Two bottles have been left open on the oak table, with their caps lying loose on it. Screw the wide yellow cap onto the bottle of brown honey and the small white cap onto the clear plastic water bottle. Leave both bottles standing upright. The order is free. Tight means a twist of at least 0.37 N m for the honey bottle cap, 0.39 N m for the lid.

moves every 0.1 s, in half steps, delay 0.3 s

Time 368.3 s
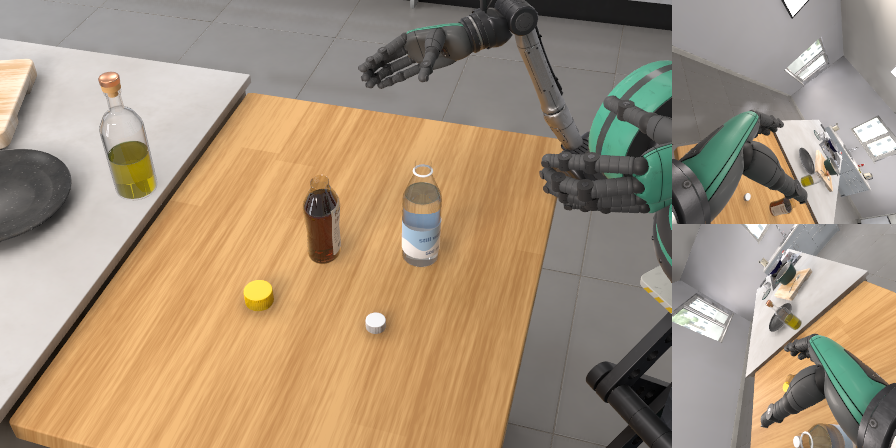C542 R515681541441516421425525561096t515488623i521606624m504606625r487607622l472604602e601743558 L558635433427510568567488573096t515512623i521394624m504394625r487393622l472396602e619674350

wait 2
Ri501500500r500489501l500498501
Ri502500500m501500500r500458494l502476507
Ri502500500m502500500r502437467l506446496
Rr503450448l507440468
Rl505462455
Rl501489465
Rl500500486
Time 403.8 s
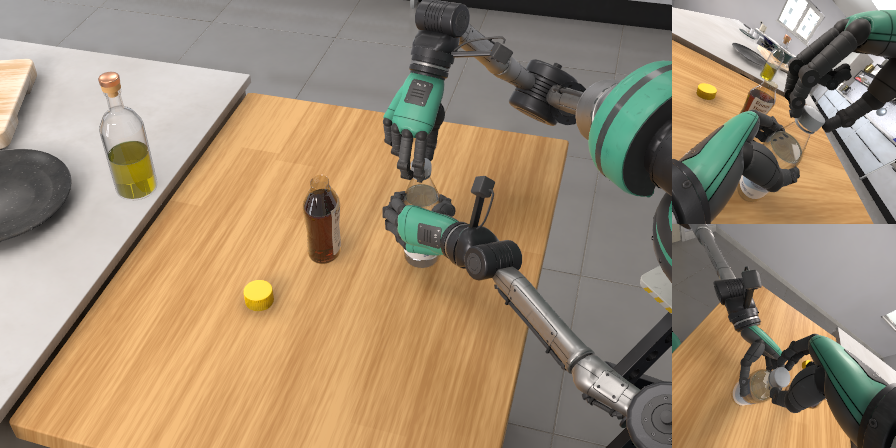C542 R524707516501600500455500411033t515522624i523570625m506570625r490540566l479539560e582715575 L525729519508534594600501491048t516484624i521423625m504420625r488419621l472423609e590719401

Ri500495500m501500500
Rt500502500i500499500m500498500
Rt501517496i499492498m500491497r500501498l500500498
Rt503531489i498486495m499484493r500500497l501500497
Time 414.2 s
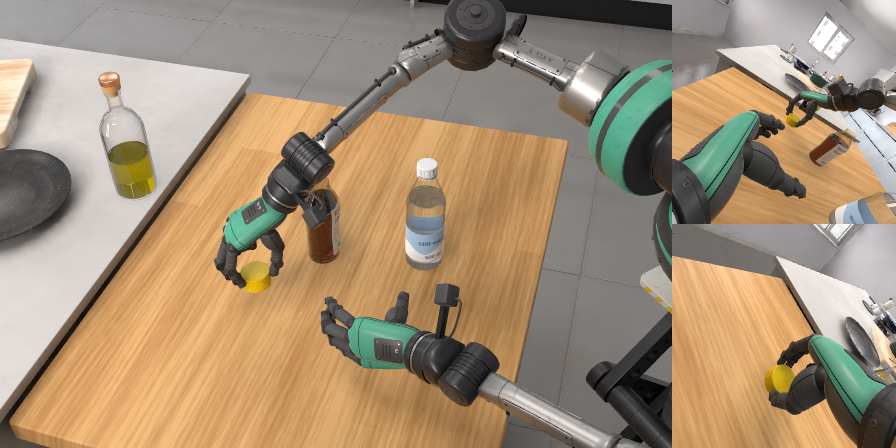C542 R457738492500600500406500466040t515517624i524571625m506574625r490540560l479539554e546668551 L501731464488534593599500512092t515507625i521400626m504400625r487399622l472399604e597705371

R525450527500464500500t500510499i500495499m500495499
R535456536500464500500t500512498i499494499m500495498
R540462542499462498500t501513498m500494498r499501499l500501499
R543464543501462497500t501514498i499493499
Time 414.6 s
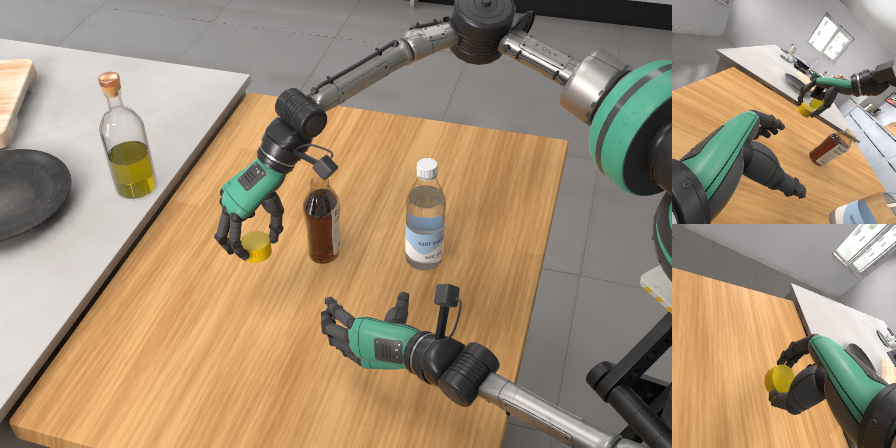C542 R460724496500600500418500442040t515517624i524570625m507574625r491541557l479540552e550670556 L501731464488534593599500512092t515507625i521400626m504400625r487399622l472399604e597705371

R543464543501464497500r499502499
R543464543501464497500l500501500
R543464545501462497500
R543464545499462498500
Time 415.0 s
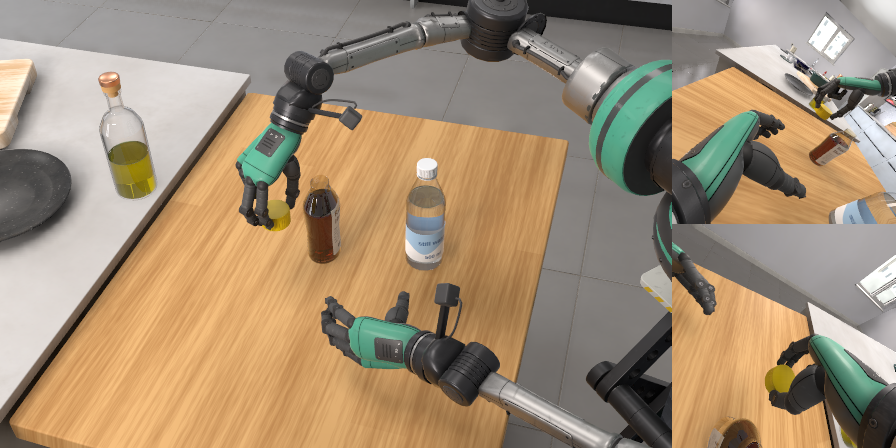C542 R469716505499600500438499422040t515518624i524570626m507574625r490542556l478541551e556674564 L501731464488534593599500512092t515507625i521400626m504400625r487399622l472399604e597705371

R543464545499464498500
R540468542501466497500
R533484534501470497500
R525500527501478497500
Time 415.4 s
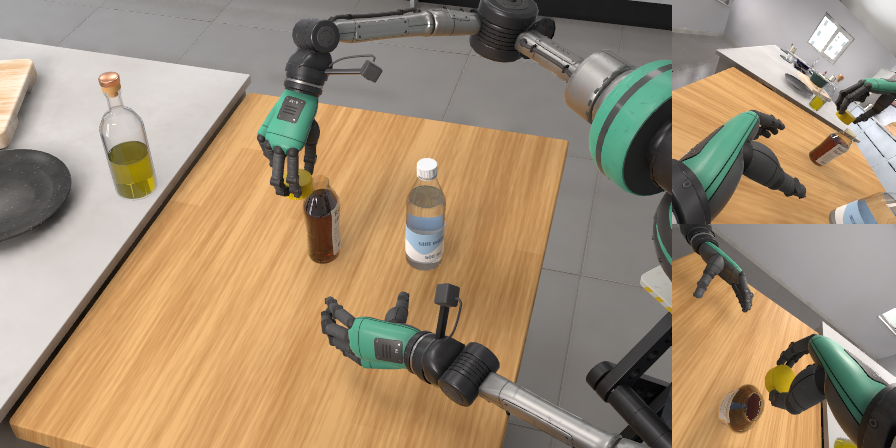C542 R479708514499600499462499408040t515518624i524570626m507574625r490543556l478542551e561678569 L501731464488534593599500512092t515507625i521400626m504400625r487399622l472399604e597705371

R514514514501488497500
R504522505t501509499i499496499m499496499
R500518500
hold
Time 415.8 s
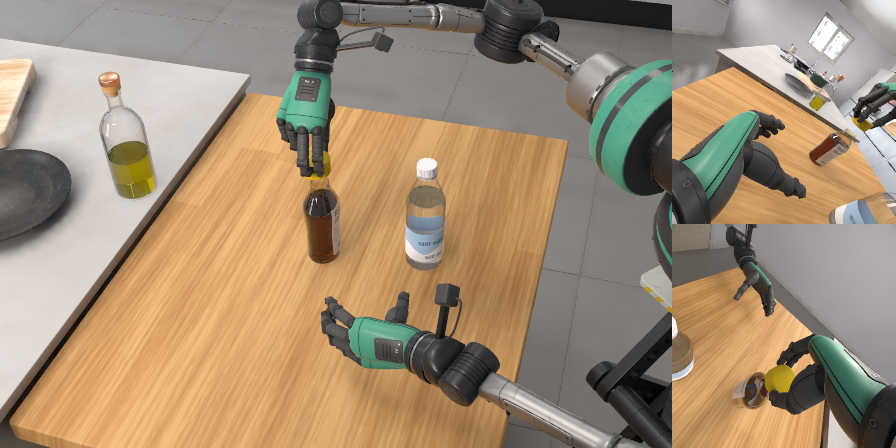C542 R484707520500600499478499403040t515518624i524570626m507574625r490543556l478542551e562680570 L501731464488534593599500512092t515507625i521400626m504400625r487399622l472399604e597705371

Rm500496499
hold
hold
R503508503
R503516503
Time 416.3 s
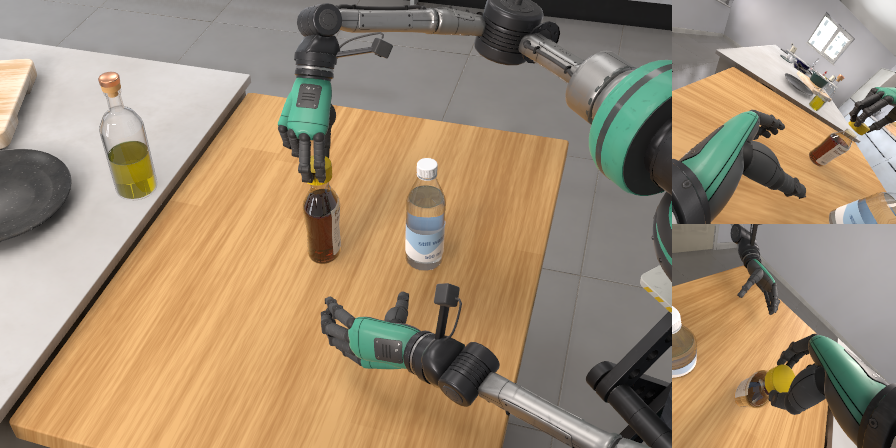C542 R484710520500600500478500402040t515517624i524570626m506574625r490543556l478542551e562680570 L501731464488534593599500512092t515507625i521400626m504400625r487399622l472399604e597705371

R503516503
R501514502
R500512500
R502510499
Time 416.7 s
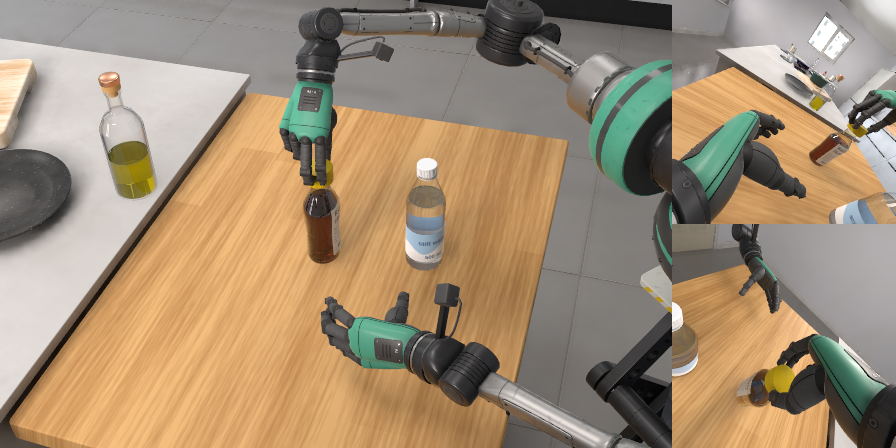C542 R485712521500600500478500403040t515517624i524570626m506574625r490543556l478542551e563681571 L501731464488534593599500512092t515507625i521400626m504400625r487399622l472399604e597705371

hold
Rt499510498
R500498500
hold
